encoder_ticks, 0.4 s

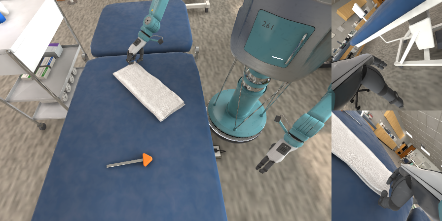R joints 17 85 -45 95 1 -16 88, 477 -537 767, 24 -8 -97, 96 -10 25, 12, tips 17 28 107, 17 66 108, 6 44 74. L joints -2 16 -7 107 6 -57 13, 429 260 645, -1 0 -100, -100 0 1, 96, tips 15 12 123, 21 -106 124, 4 -106 125. Torso joints 250. Camera 860 104 1402, -36 -39 -85, -68 73 -5
2237,3015,1538,3131,2054,1867,3049,12,17,28,107,17,66,108,6,44,74,2025,2227,1974,3263,2122,1404,2192,96,15,12,123,21,-106,124,4,-106,125,250

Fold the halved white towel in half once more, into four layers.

2135,3080,1561,3191,1823,1840,3325,12,17,28,107,18,65,108,6,44,74,2025,2228,1974,3263,2122,1404,2192,96,15,12,123,21,-106,124,4,-106,125,250
